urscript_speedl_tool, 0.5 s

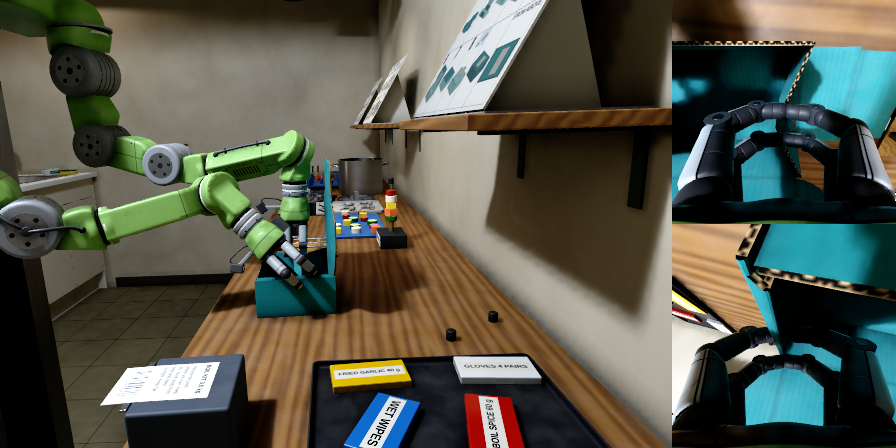R -59 291 826, 72 68 -14, -6 27 96, 6, tips 19 -10 129, 18 12 128, -18 4 132, -18 -5 132. L -106 301 1029, -3 100 0, -5 0 100, 0, tips 18 7 127, 18 -4 128, -18 -6 128, -18 5 128. Base. Camera 361, -1 21 98, 100 3 0

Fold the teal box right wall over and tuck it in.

speedl(in_tool([0.032, 0.009, 0.025, 0.04, 0.13, -0.03]), a=5) # right
rq_move(255) # right
set_thumb([0.000, 0.000, 0.000]) # right
set_index([0.000, 0.000, 0.000]) # right
set_middle([0.000, 0.000, 0.000]) # right
set_ring([0.000, 0.000, 0.000]) # right
speedl(in_tool([0.002, 0.000, -0.001, 0.00, 0.00, 0.00]), a=5) # left
rq_move(255) # left
set_thumb([0.000, 0.000, 0.000]) # left
set_index([0.000, 0.000, 0.000]) # left
set_middle([0.000, 0.000, 0.000]) # left
set_ring([0.000, 0.000, 0.000]) # left
set_base([0.000, 0.000, 0.000])
